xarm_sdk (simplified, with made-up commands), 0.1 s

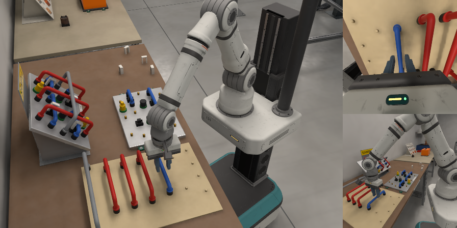R 544 121 54, 0 0 -100, 94 -35 0, 27. Base. Camera 1025 784 978, -47 -60 -64, -79 62 0
arm.set_servo_cartesian([543.7, 121.5, 54.0, -179.7, 0.0, 69.7])
arm.set_gripper_position(212)
base.move(0.0, 0.0, 0.0)

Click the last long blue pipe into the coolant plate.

arm.set_servo_cartesian([543.3, 120.7, 44.5, -179.8, 0.0, 69.7])
base.move(-0.1, 0.0, 0.0)
